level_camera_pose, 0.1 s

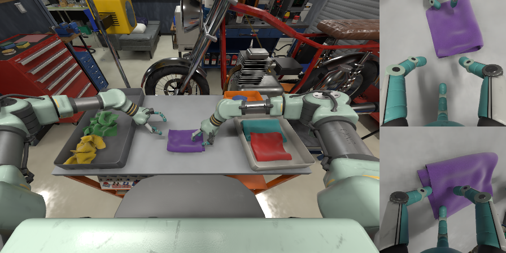R 52 582 366, -43 90 -6, -70 -29 65, 49, tips 0 -33 146, 28 16 147, -28 16 147. L -165 543 419, 61 79 0, 21 -16 -96, 74, tips 0 45 147, 39 -22 147, -39 -22 146. Base. Head 0 52. Camera 1488, 0 79 61, 100 0 0
R513646341457590494430471565049t500500500i500500500m500500500 L459636355561579500521484404074t500500500i500500500m500500500 B500500500 E500500

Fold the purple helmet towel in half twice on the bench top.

R513646342457590495431471567055t500493501i503501500m497501500 Lt500501501
